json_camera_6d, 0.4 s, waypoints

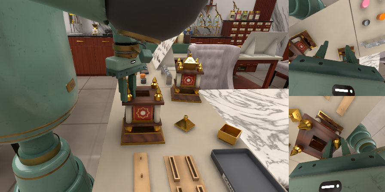R -49 -1 483, -1 90 44, -62 34 -71, 25. L -15 -221 750, -2 90 44, 52 -37 77, 54. Base. Camera 386, 2 -90 -44
{"right": {"position": [-0.049, -0.001, 0.483], "rotation": [0.783, 0.275, -0.557, -0.622, 0.339, -0.706], "gripper": 0.025}, "left": {"position": [-0.015, -0.221, 0.750], "rotation": [-0.856, -0.240, 0.457, 0.516, -0.371, 0.772], "gripper": 0.054}, "base": [0.000, 0.000, 0.000]}

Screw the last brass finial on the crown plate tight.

{"right": {"position": [-0.049, -0.001, 0.483], "rotation": [0.261, 0.424, -0.867, -0.965, 0.102, -0.240], "gripper": 0.022}, "left": {"position": [-0.015, -0.221, 0.750], "rotation": [-0.856, -0.240, 0.457, 0.517, -0.371, 0.772], "gripper": 0.054}, "base": [0.000, 0.000, 0.000]}
